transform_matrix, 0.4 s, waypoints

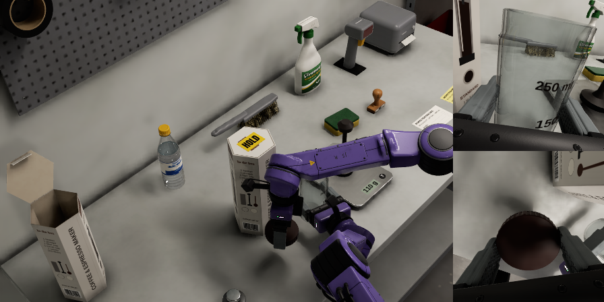R 596 17 993, 5 1 -100, 57 -82 2, 81. L 649 -154 947, 95 -31 -9, -31 -95 0, 77. Camera -68 715 2164, 56 -47 -68, -69 -72 -8
right matrix: 0.820 0.570 0.049 0.596 0.570 -0.821 0.013 0.017 0.048 0.017 -0.999 0.993; gripper: 0.081
left matrix: 0.085 -0.309 0.947 0.649 -0.029 -0.951 -0.308 -0.154 0.996 -0.001 -0.090 0.947; gripper: 0.077

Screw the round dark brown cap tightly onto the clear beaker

right matrix: 0.876 0.465 0.125 0.608 0.465 -0.885 0.031 -0.032 0.125 0.031 -0.992 1.074; gripper: 0.071
left matrix: 0.087 -0.309 0.947 0.649 -0.027 -0.951 -0.308 -0.154 0.996 0.001 -0.091 0.947; gripper: 0.067
